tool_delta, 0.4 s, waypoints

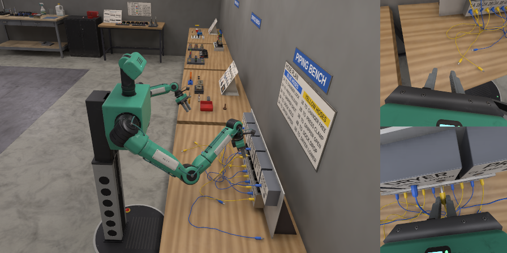R 352 951 1344, 38 93 -1, -2 0 -100, 13. L 19 967 1956, 55 79 -28, -45 0 -89, 33. Base. Camera 1184, 2 50 87, 100 -3 0

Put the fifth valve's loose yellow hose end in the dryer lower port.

R503500502500500500487 L500500500 B500500500
